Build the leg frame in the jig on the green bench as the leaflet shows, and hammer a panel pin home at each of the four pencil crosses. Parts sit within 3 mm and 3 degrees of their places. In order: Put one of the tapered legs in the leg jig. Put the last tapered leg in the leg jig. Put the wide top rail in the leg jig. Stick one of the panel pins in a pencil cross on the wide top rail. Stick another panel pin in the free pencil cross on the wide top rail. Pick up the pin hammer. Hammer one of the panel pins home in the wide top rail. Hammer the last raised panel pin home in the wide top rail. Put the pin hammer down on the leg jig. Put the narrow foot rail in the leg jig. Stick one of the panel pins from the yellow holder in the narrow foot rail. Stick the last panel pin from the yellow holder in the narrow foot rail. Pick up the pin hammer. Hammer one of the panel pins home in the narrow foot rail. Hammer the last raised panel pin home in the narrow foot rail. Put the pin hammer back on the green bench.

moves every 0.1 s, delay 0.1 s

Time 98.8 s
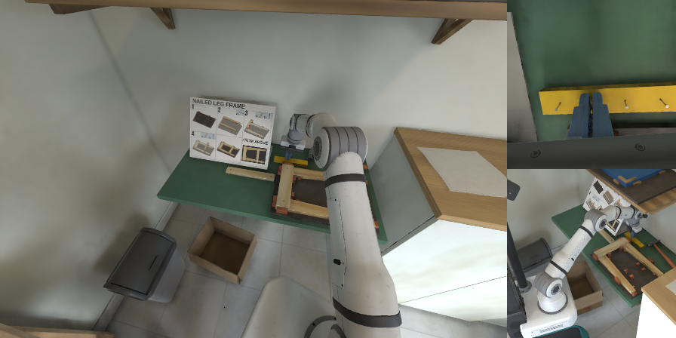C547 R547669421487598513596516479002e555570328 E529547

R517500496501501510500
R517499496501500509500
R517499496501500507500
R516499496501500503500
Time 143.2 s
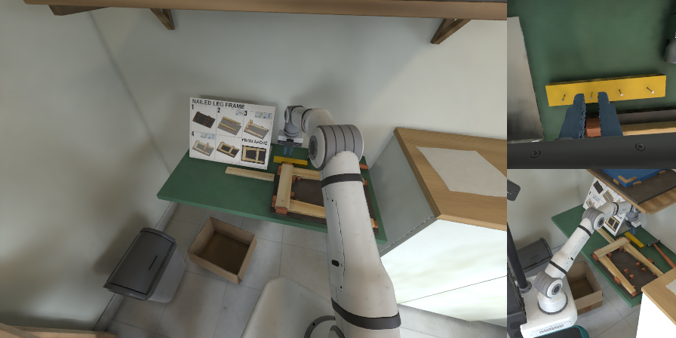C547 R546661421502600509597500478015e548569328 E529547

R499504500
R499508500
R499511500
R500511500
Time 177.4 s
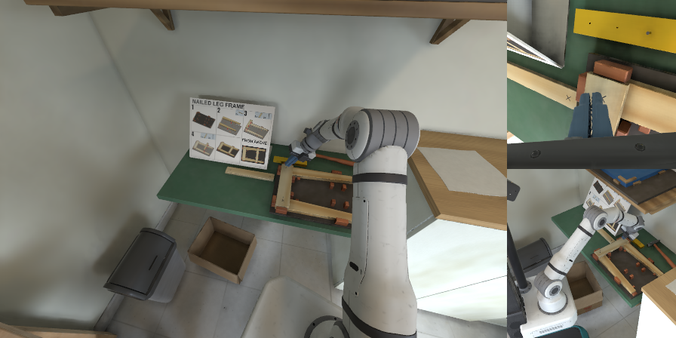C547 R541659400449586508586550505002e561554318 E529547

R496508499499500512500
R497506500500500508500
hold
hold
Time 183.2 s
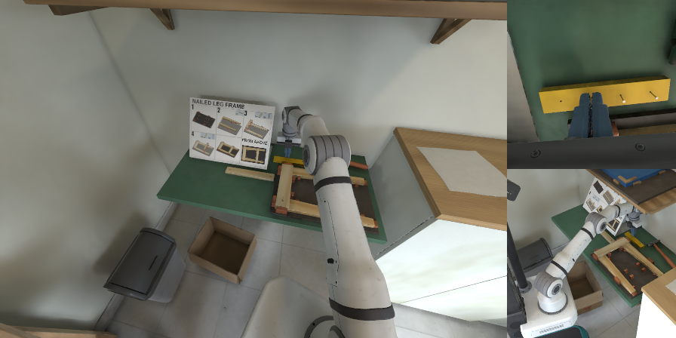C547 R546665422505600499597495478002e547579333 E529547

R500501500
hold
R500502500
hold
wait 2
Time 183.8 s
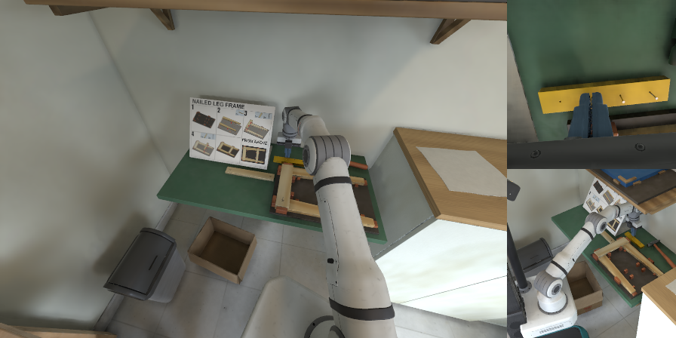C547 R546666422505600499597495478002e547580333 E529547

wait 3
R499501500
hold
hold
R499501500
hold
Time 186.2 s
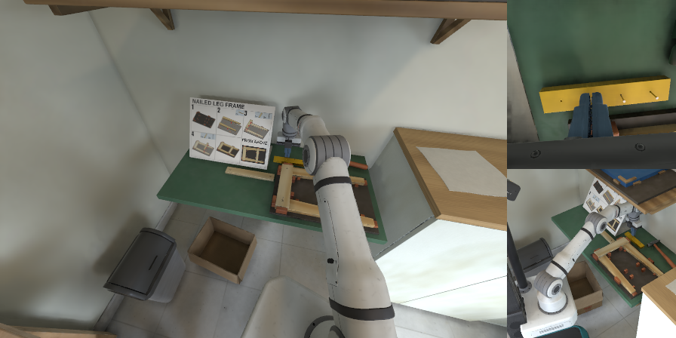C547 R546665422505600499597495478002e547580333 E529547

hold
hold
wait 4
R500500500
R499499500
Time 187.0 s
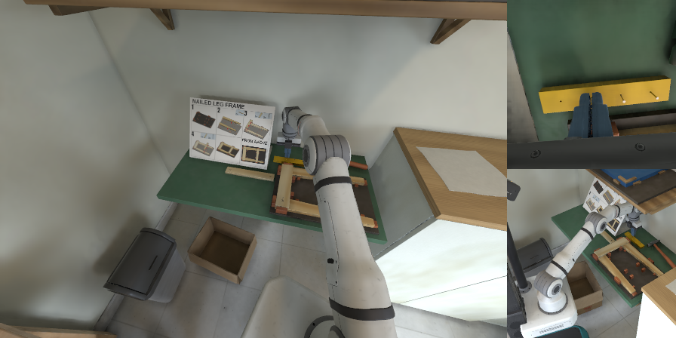C547 R546666422505600499597495478002e547579333 E529547

R499498500
hold
R500500500
hold
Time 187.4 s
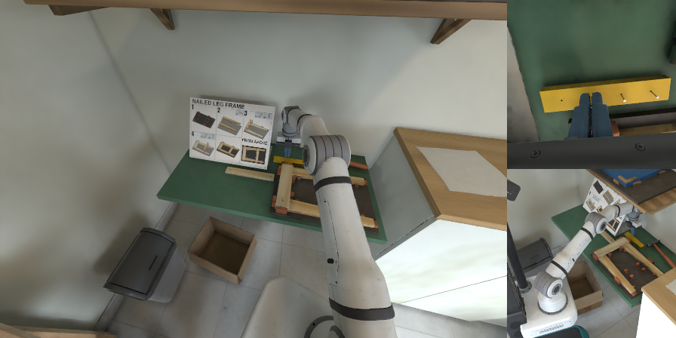C547 R546665422505600499597495478002e547579333 E529547

R500502500
R500502500
hold
hold
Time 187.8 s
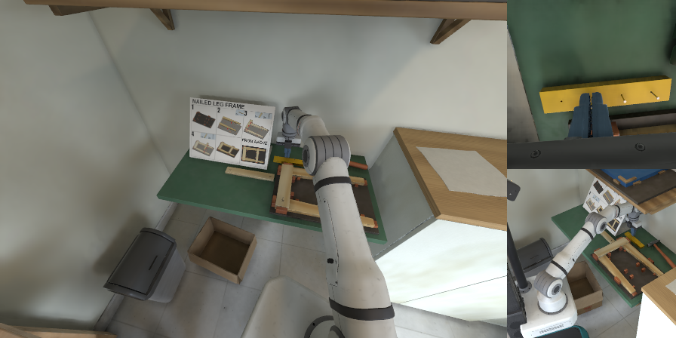C547 R546666422505600499597495478002e547580333 E529547

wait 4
R500501500
R501501499
hold
hold
R501500500
R501500500
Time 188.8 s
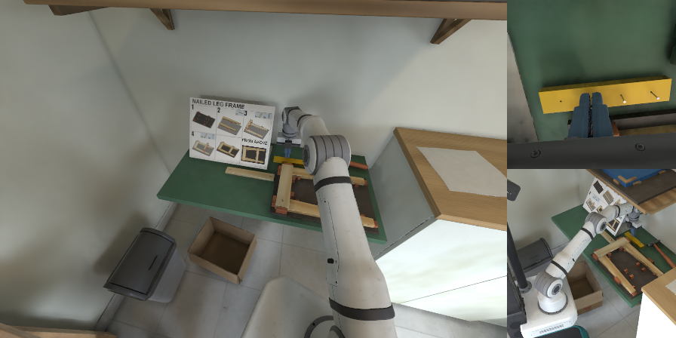C547 R546666422505600499597495478002e547580333 E529547

hold
hold
hold
hold
hold
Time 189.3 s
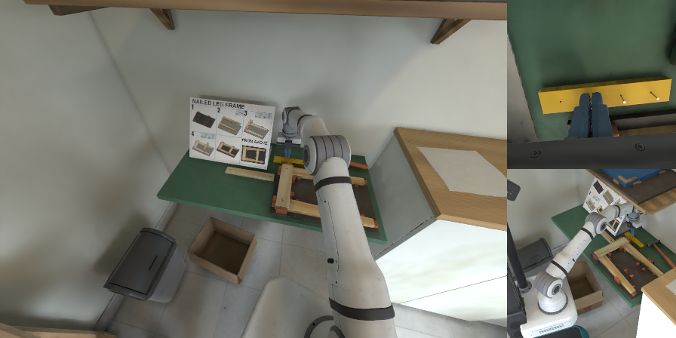C547 R546666422505600499597495478002e547580333 E529547

R500501500
R499502500
R499503500
R499503500
R500502499
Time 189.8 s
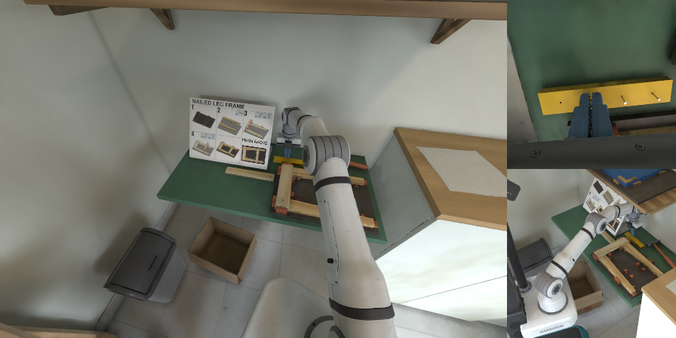C547 R546667422505600499597495478002e547580333 E529547

R500501499
hold
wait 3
R500500500500500500514
R500500500500500500513
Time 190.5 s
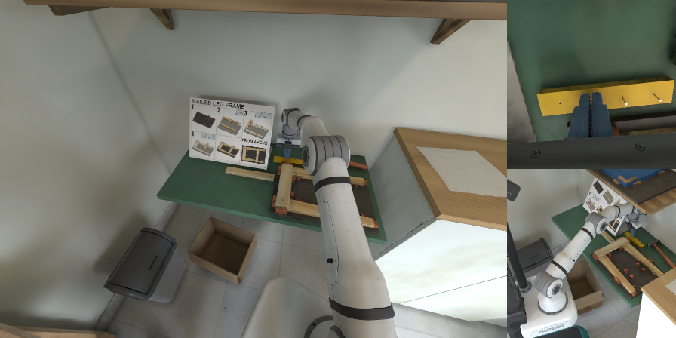C547 R546667422505600499597495478002e547580333 E529547

hold
hold
hold
hold
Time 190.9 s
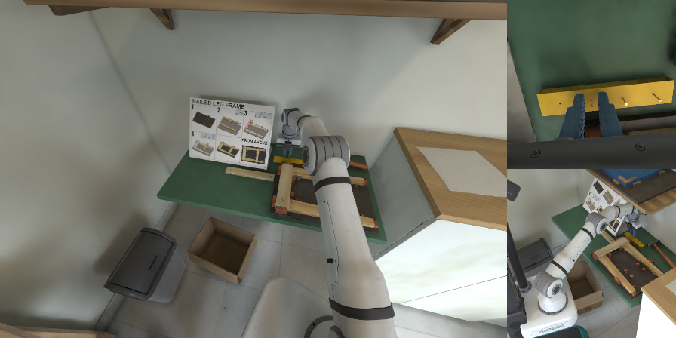C547 R546667422505600499597495478015e547580333 E529547

R499497500
R499493500
R499487499503500501500
R498483498508500503500
R498483497510500503500
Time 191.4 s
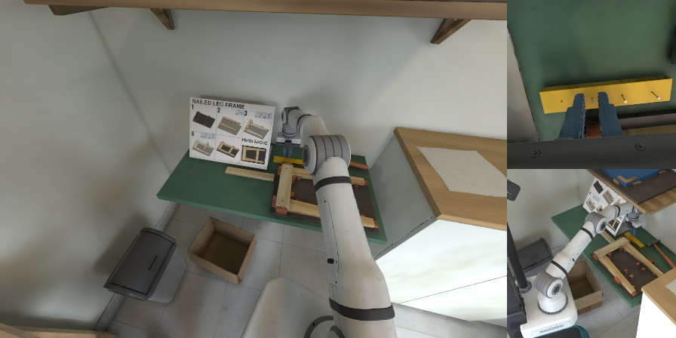C547 R546665421505600500597496478015e547578332 E529547

R499490497
hold
hold
hold
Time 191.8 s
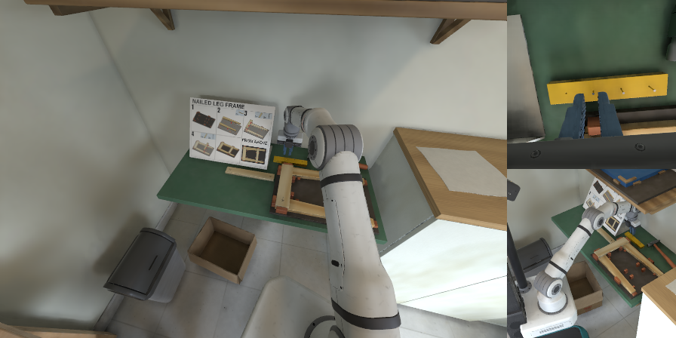C547 R545661421502600509598500478015e548569328 E529547

R501503502
R502507503
R502511503
R501511501
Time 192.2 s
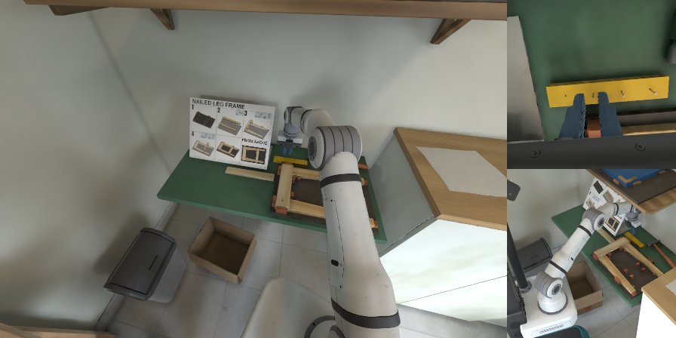C547 R545663422502600509598500478015e548571329 E529547

R501510500
R501508500
hold
R500502499
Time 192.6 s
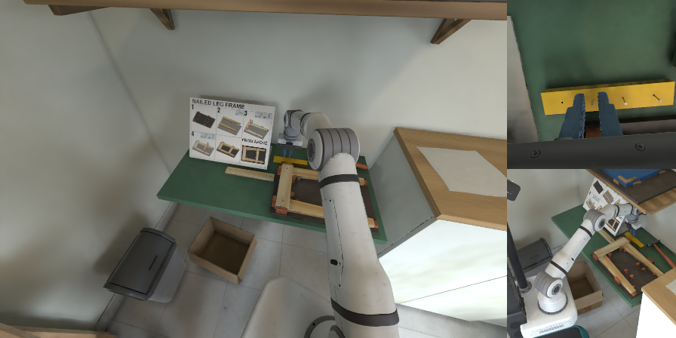C547 R546666422502600509598500478015e548573330 E529547

hold
hold
hold
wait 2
R499500500500500500485
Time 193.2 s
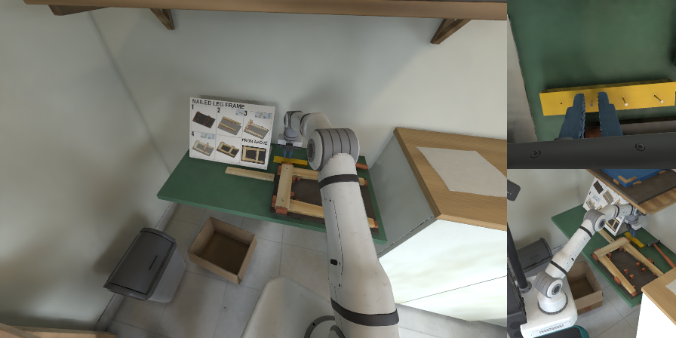C547 R546667422502600509598500478015e548573330 E529547

hold
hold
R500499500
hold
hold
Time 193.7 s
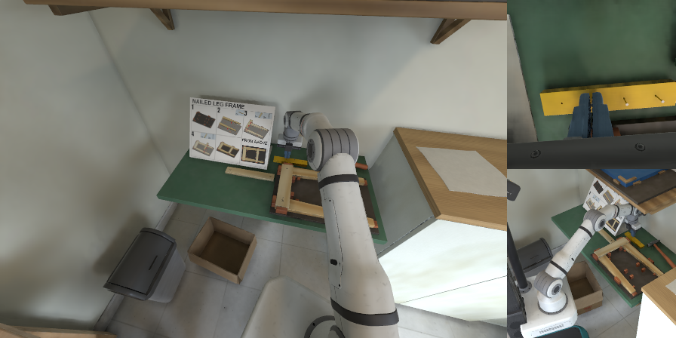C547 R546667422502600509598500478002e548573330 E529547

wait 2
R500499500
R500497500
R500495500
R500493500
R500490500
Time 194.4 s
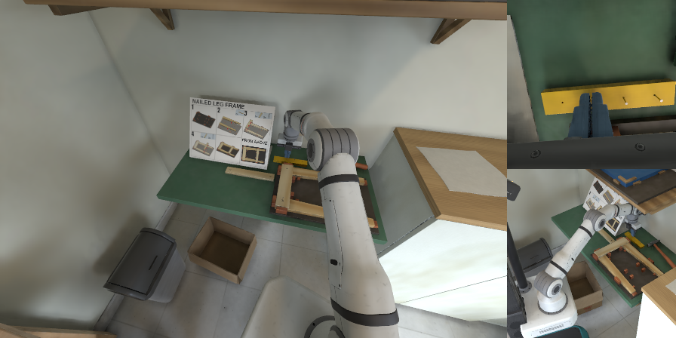C547 R546665422502600509598500478002e548572329 E529547

R500485500
R500478499
R500472496500499500500
R499471485501497500500
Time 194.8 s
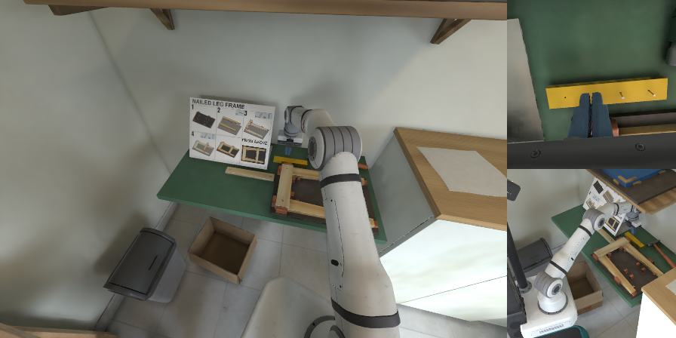C547 R546660422502600509598500478002e548570328 E529547

R498476473503493500500
R496484468504488500500
R495493469505485500500
R495501471505485500500
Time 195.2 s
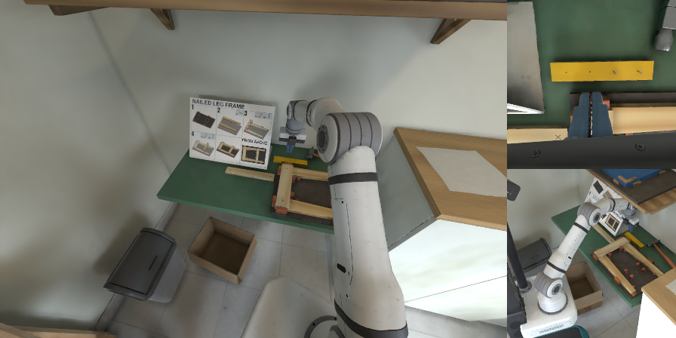C547 R545650412501599514600501490002e548552317 E529547

R496505472505487499500
R498510480503492499500
R499515490
R500512497
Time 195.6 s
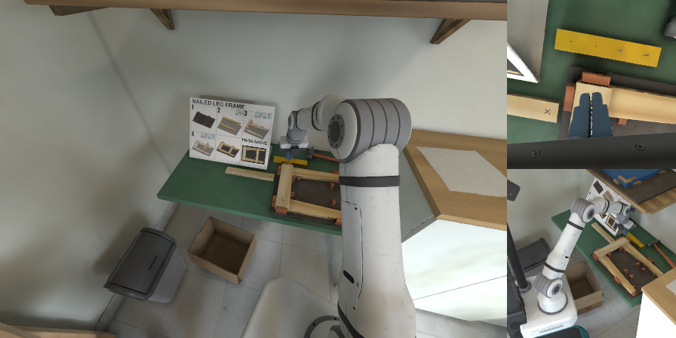C547 R543653403499598520600500505002e548546311 E529547

R500505499
hold
hold
R499504496
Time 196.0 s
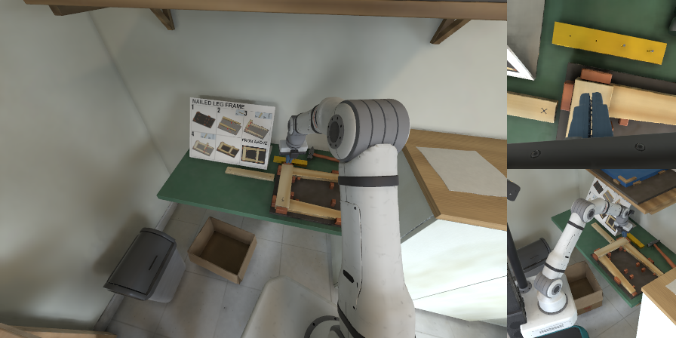C547 R543655402499598519600500505002e548546311 E529547

R499508492499500501500
R499508493
R500506497
R500503499
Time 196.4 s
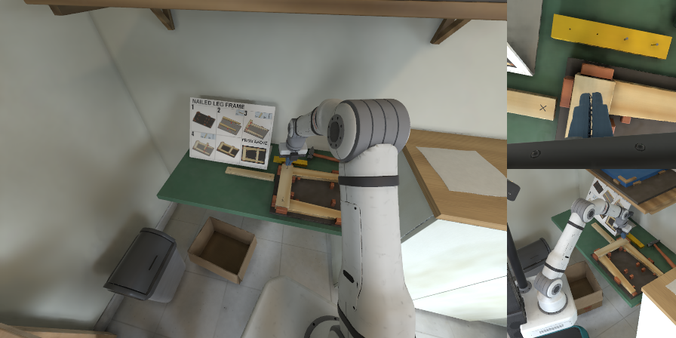C547 R543658400498598518600501505002e548546311 E529547

R500502500
hold
R500502500
hold
hold
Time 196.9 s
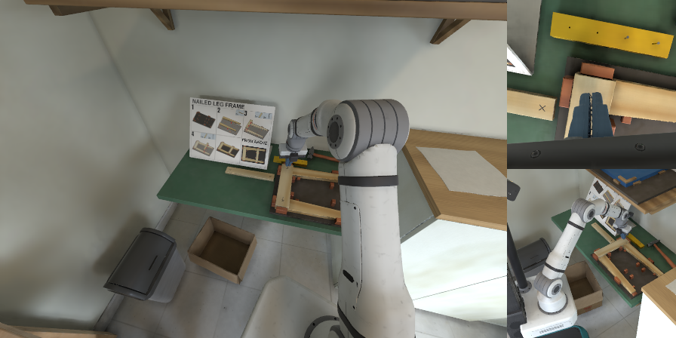C547 R543658400498598519600501505002e548546312 E529547

hold
R500500500
R500498500
R500497501
hold
R499501501
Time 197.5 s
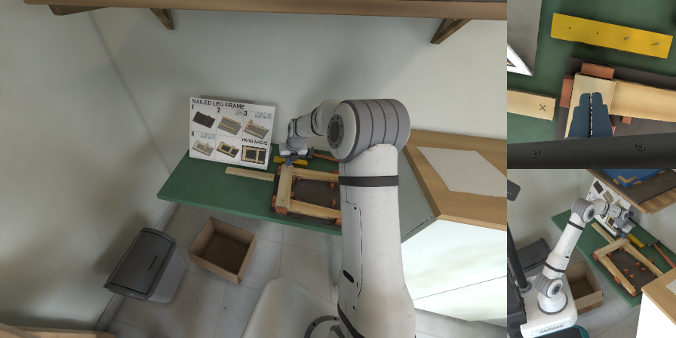C547 R543657400498598518600501505002e548546311 E529547

R499504500
R500503500
R500502500
hold
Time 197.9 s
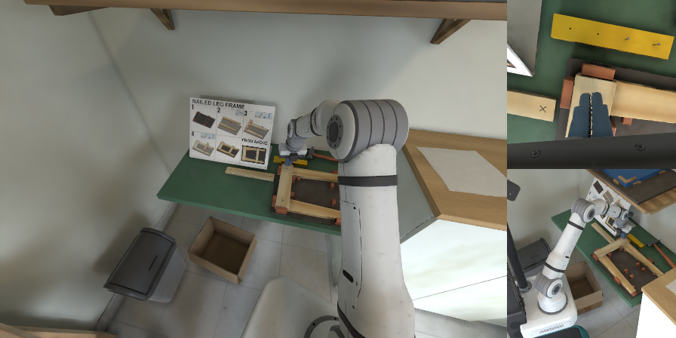C547 R543658400498598519600501505002e548546312 E529547

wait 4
R500504500
R499505499
R498505499499500506500
R496505499499499512500
R498505499499499511500
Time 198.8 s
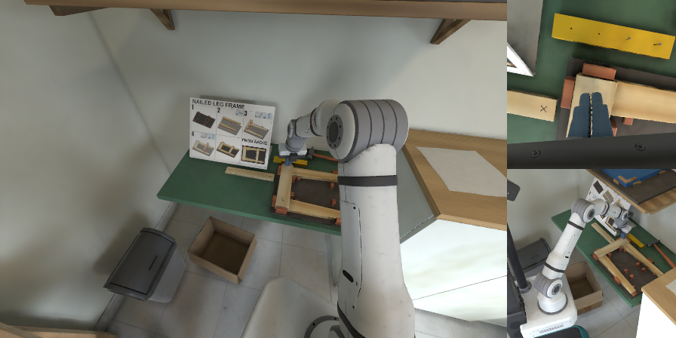C547 R542658400496598519600503505002e548547312 E529547

hold
R498505500
hold
hold
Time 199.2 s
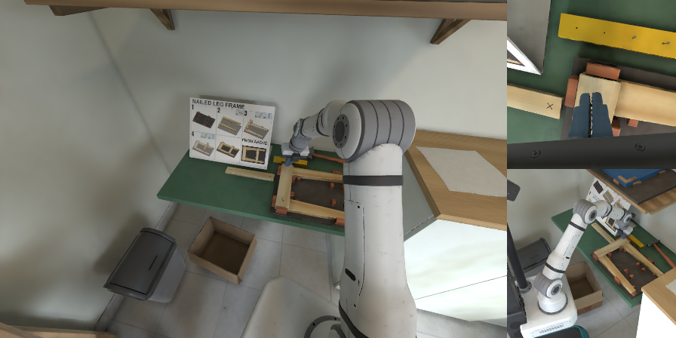C547 R542658400487597518599512506002e551547312 E529547

R497507500499500507500
R496508500499500513500
R497508500499500515500
R498508500499500512500
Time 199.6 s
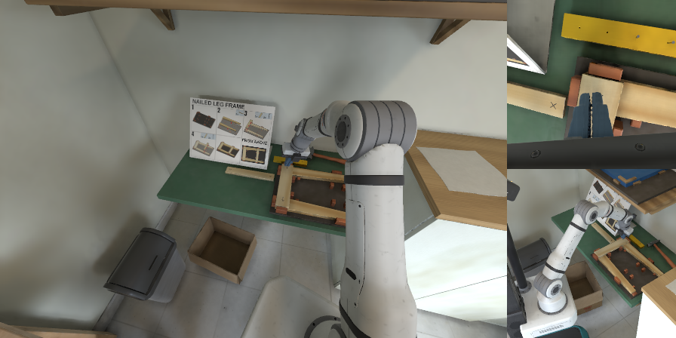C547 R541658400479596518598520506002e553547313 E529547

R498508500499500507500
R498508500499500503500
hold
hold
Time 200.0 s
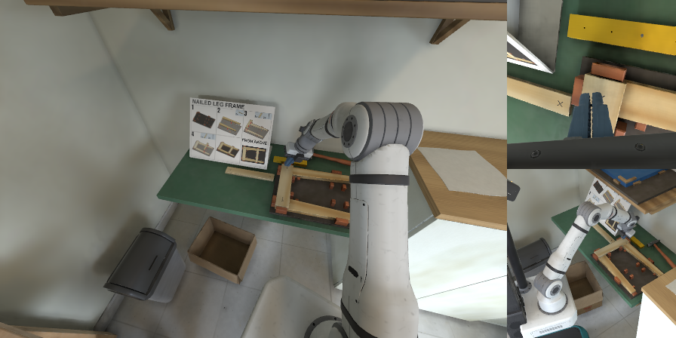C547 R541658400469593517595531506002e556548314 E529547

hold
R497508499499500506500
R497509499499500510500
R498509499498500513500
R498509499498500513500
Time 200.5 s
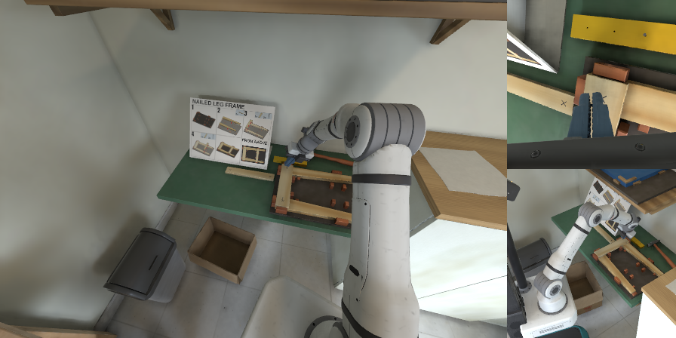C547 R541658400461590517592539505002e557549314 E529547

R498509499498500513500
R498510499499499513500
R498510499498499512500
R498510499498500511500
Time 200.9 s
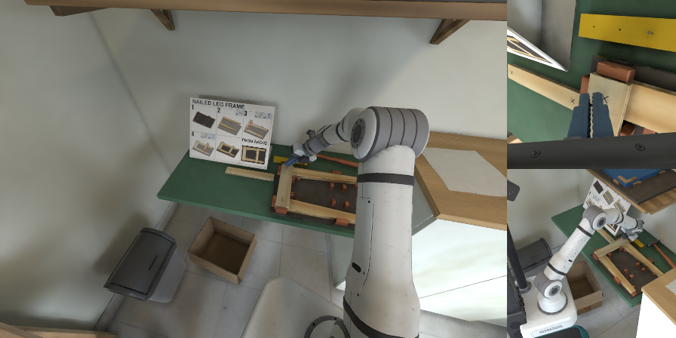C547 R540658400443581516582557505003e563553317 E529547

R498510499498500507500
R498510499499500503500
hold
hold
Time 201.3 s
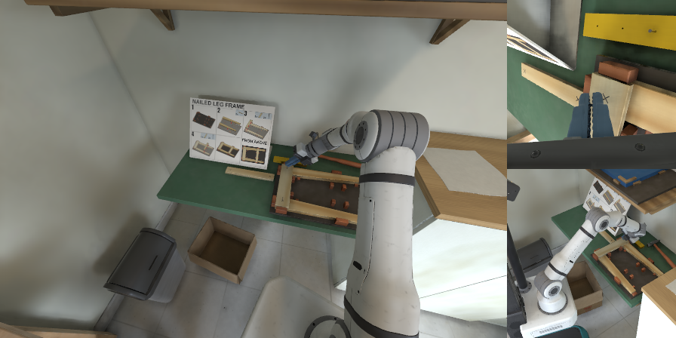C547 R541658400438576516578563505003e565555318 E529547

hold
hold
hold
R498510500
R499510500
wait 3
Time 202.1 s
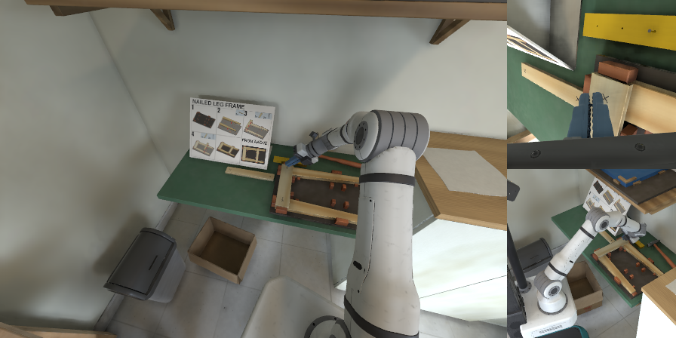C547 R541658400437576516578563505003e566555318 E529547

hold
hold
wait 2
R499510500
R499510501
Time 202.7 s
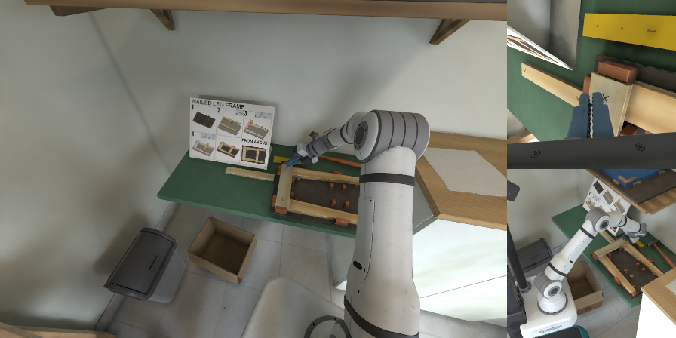C547 R541658400437576516578563505003e566555318 E529547

R499510501
hold
hold
hold
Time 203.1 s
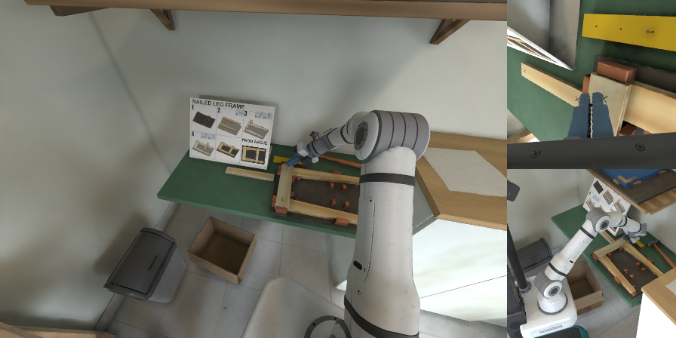C547 R541658400437576515578563505002e566555318 E529547

hold
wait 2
R498512500
R498513500
R498514500
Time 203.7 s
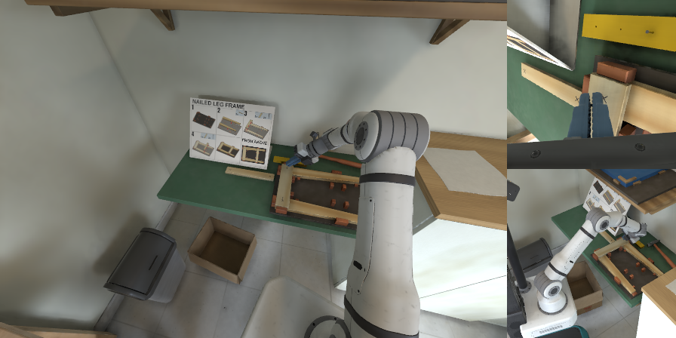C547 R541658401437576516578563505002e566555319 E529547

hold
R497515500
hold
R498515500
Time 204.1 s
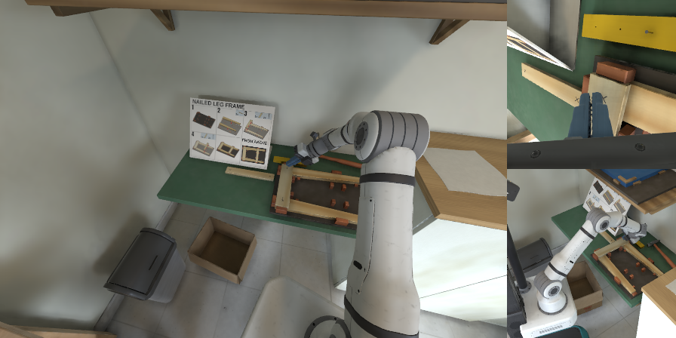C547 R541658401437576516577563505002e566556319 E529547

hold
hold
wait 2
R497515500
hold
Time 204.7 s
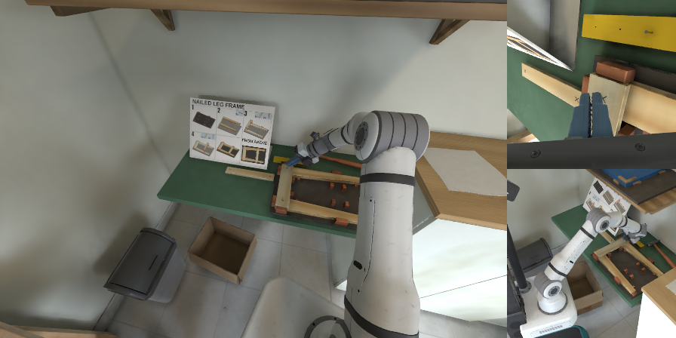C547 R542658401437576516577563505002e566556319 E529547

hold
R497514500
R498513501
R498512501
hold
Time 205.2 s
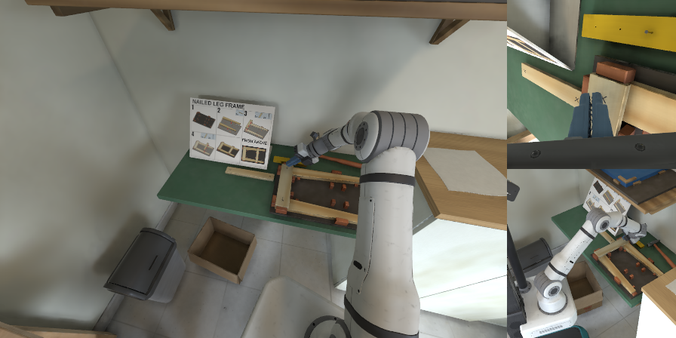C547 R542658401437576515577563505002e566556319 E529547

hold
hold
hold
hold
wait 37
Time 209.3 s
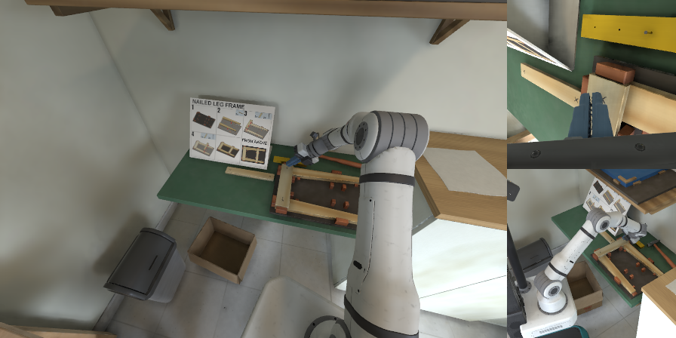C547 R542658401437576515578563505002e566556319 E529547

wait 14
R498510500500500492500
R498509500500500485500
R497509500500500480500
R498509501500500480500
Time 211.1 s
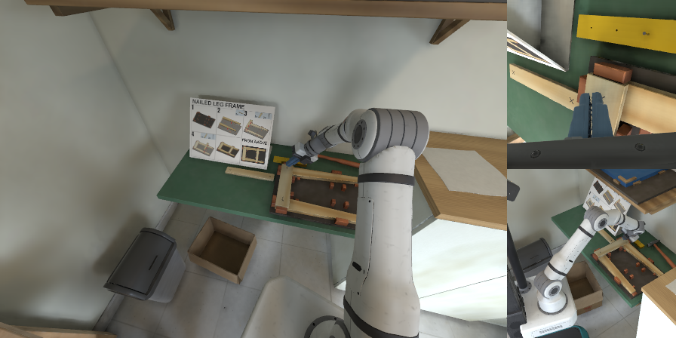C547 R542658401450585516587550505002e562552317 E529547

R498508501500500481500
R499508501501500481500
R499507500501500482500
R500506500501500482500
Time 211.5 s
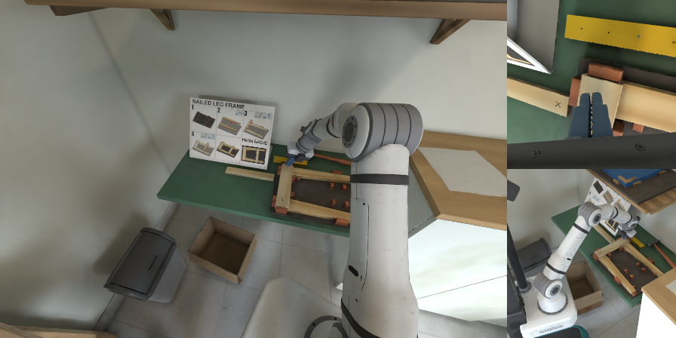C547 R542659401474595517596526506001e555548314 E529547

R501505500500500483500
R501504500500500485500
R501503500501500488500
R501502500501500491500
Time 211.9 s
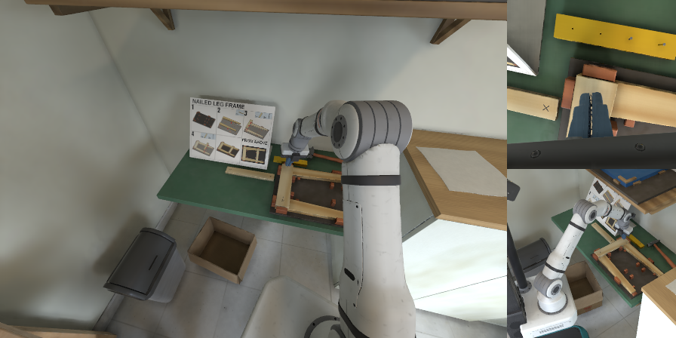C547 R543659400494598518600505506002e549547312 E529547

hold
R501502500500500498515
R501502500500500499512
hold
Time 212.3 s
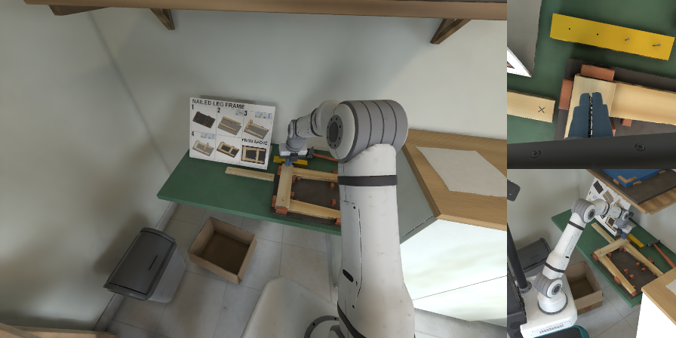C547 R543659400498598519600501506005e548547312 E529547

hold
R500499500
R500495500
R500490500
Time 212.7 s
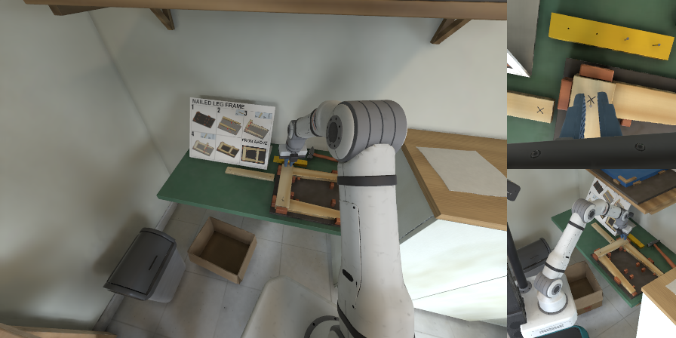C547 R543659400498598518600500506014e548547312 E529547

R501483500
R501478500
R501480500
R500486500
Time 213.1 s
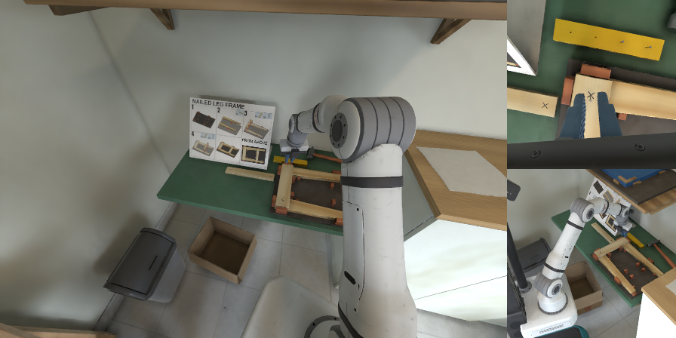C547 R543651400498598519600500506014e548544309 E529547

R500493500
hold
hold
hold
R506492501
